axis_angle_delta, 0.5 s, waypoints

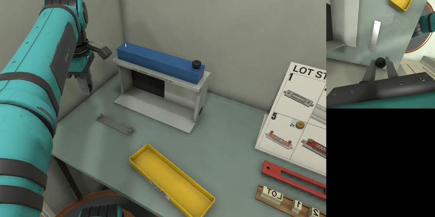R 316 134 194, 0 -1 -100, -95 -31 0, 27. Camera -112 -262 627, 68 24 -69, 34 -94 2

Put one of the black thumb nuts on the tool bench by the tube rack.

position: -2.3 0.3 -11.5; rotation: 0.00 -0.01 -1.00 22.0; gripper: 1.7
